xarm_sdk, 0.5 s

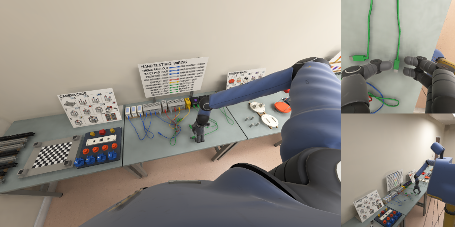R 504 -311 31, 0 0 -100, -100 -5 0, 25, tips 0 -24 159, 15 23 160, -15 23 160. Base. Head -12 52. Camera 130 -23 886, 60 -12 -79, -21 -98 0
arm.set_servo_cartesian([503.6, -311.3, 31.1, 180.0, 0.2, -87.0])
arm.set_gripper_position(137)
arm.move_thumb(0.0, -24.4, 158.7)
arm.move_index(15.2, 22.7, 159.9)
arm.move_middle(-15.2, 22.8, 160.2)
base.move(0.0, 0.0, 0.0)
head.move(-11.9, 52.0)

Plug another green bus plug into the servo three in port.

arm.set_servo_cartesian([505.4, -311.2, 30.2, 180.0, 0.2, -87.1])
arm.set_gripper_position(136)
arm.move_thumb(0.0, -24.5, 158.7)
arm.move_index(15.2, 22.8, 159.8)
